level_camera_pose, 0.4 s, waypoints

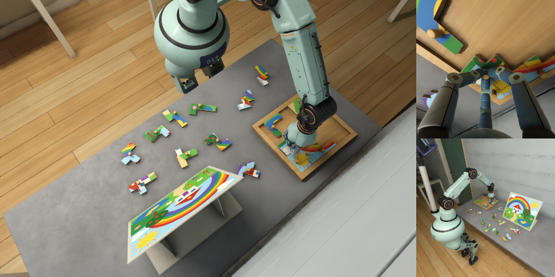R 296 894 385, -1 100 0, 77 0 -63, 8, tips 0 -11 146, 12 6 146, -9 5 146. Base. Camera 932, -2 91 42, 100 2 0
R574724346499600500577500437008t500500500i500500500m500500500 B500500500

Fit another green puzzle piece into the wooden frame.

R574724346499600500577500436000t500504498i496498498m505497497
